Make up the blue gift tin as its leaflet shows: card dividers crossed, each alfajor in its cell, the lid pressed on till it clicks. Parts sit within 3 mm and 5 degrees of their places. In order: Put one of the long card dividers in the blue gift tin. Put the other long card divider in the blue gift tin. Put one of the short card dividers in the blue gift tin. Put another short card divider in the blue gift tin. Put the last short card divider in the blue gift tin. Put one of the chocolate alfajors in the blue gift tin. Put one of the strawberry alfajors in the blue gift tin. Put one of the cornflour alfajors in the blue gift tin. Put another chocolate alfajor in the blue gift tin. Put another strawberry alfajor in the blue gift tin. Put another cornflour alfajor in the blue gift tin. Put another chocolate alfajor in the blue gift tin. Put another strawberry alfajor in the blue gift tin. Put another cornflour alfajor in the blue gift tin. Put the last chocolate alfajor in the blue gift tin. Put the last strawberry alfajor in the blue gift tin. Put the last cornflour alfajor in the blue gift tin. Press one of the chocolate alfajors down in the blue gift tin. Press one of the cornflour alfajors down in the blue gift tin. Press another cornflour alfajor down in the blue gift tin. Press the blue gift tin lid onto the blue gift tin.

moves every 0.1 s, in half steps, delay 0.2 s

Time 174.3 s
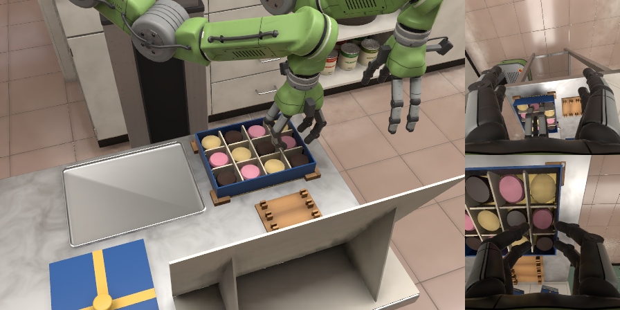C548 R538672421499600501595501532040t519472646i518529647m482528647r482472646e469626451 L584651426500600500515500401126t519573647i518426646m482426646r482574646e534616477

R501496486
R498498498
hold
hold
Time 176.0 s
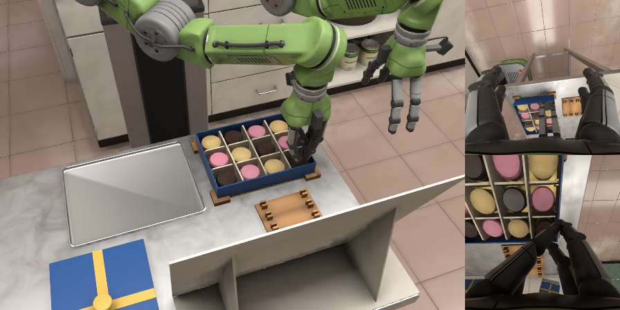C548 R540671412500600500595500532000t516520645i518528656m482506652r482493651e472622446 L585651426500600500515500401126t519573647i518426646m482426646r482574646e533616477

Rt496493500r500495482
Rt497496498i500504492
Rt498497499i500503497m500503497r500498498
Rm500502497
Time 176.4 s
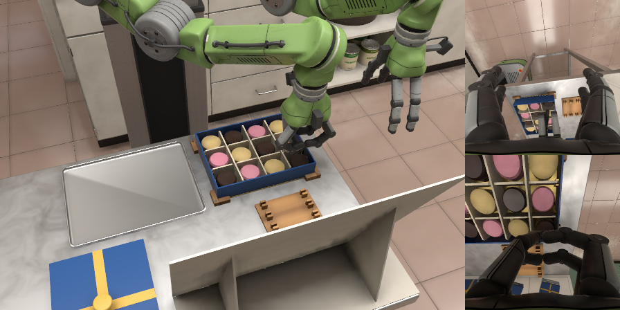C548 R540671413500600500595500532000t502503648i518508611m482509612r482491610e472622446 L584651426500600500515500401126t519573647i518426646m482426646r482574646e533616477

R498502502m500501497
R498508500
R498512500
R498514502
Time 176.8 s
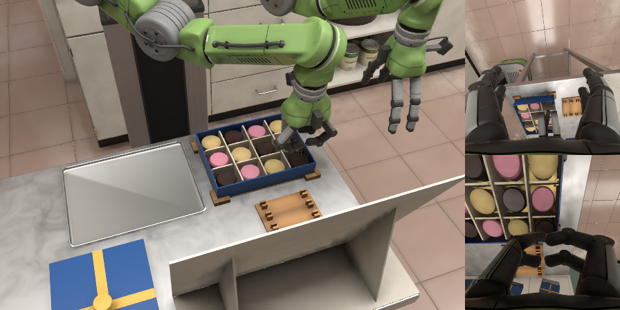C548 R540672412500600500595500532000t500500647i518511608m482511609r482489609e472622446 L584651426500600500515500401126t519573647i518426646m482426646r482574646e533616477

R497514503
R498512502
R498510502
R498508502
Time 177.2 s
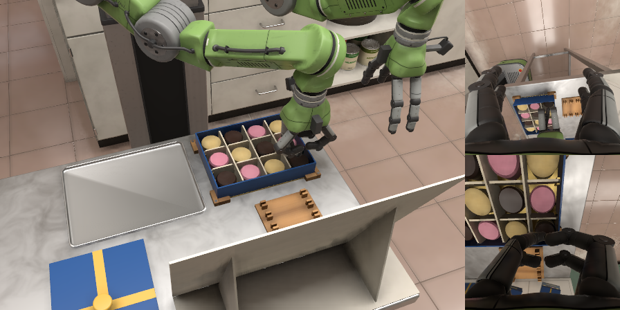C548 R540675412499600500595500532000t500500647i518511608m482511608r482489609e472623446 L585651426500600500515500401126t519573647i518426646m482426646r482574646e533616477

R498508502
R498510502
hold
R496504501
